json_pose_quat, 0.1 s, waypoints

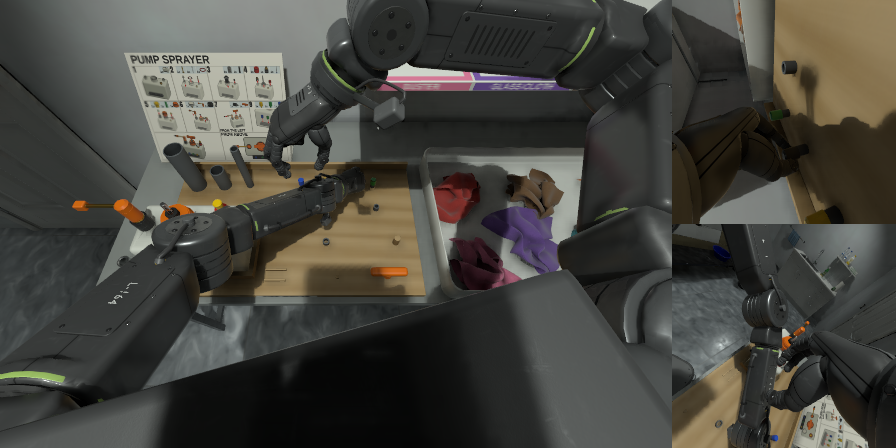R 384 -41 375, 0 1 -100, 10 100 1, 34, tips 13 16 104, 20 63 105, 5 63 106, -8 33 56, -18 33 50. L 576 -183 49, 74 -6 -67, 9 100 0, 6, tips 13 -26 104, 13 -51 106, 5 -37 61, -8 -34 55, -18 -33 49. Base. Head -15 61. Camera 117 -19 681, 46 -12 -88, -26 -97 0
{"right": {"position": [0.384, -0.041, 0.375], "rotation": [0.002, -0.050, -0.999, -0.003], "gripper": 0.034, "thumb": [0.013, 0.016, 0.104], "index": [0.020, 0.063, 0.105], "middle": [0.005, 0.063, 0.106], "ring": [-0.008, 0.033, 0.056], "little": [-0.018, 0.033, 0.050]}, "left": {"position": [0.576, -0.183, 0.049], "rotation": [0.408, 0.041, 0.912, -0.017], "gripper": 0.006, "thumb": [0.013, -0.026, 0.104], "index": [0.013, -0.051, 0.106], "middle": [0.005, -0.037, 0.061], "ring": [-0.008, -0.034, 0.055], "little": [-0.018, -0.033, 0.049]}, "base": [0.000, 0.000, 0.000], "head": [-0.264, 1.068]}

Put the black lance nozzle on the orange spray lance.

{"right": {"position": [0.384, -0.040, 0.375], "gripper": 0.035, "little": [-0.018, 0.032, 0.050]}, "left": {"position": [0.576, -0.183, 0.059], "rotation": [0.405, 0.041, 0.913, -0.016], "gripper": 0.000, "thumb": [0.013, -0.037, 0.101], "index": [0.015, -0.038, 0.101], "middle": [0.005, -0.037, 0.057], "ring": [-0.009, -0.034, 0.051], "little": [-0.017, -0.033, 0.047]}, "head": [-0.256, 1.052]}
